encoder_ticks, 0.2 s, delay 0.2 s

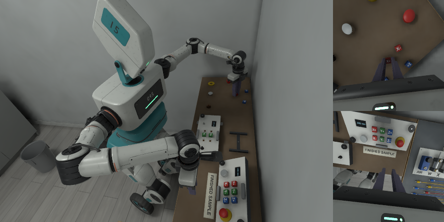R joints 128 42 -121 97 -63 83 28, 468 -230 169, 0 0 -100, 32 -95 0, 23. L joints 71 87 -76 94 -92 84 -15, 386 534 17, 0 0 -100, 38 93 0, 20. Torso joints 250. Base. Camera 664 -516 868, -48 57 -67, 84 53 -16
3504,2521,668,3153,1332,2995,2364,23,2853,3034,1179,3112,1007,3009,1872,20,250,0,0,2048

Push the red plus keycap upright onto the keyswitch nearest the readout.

3505,2522,667,3154,1332,2995,2364,23,2866,3037,1194,3117,1010,3036,1873,9,250,0,0,2048
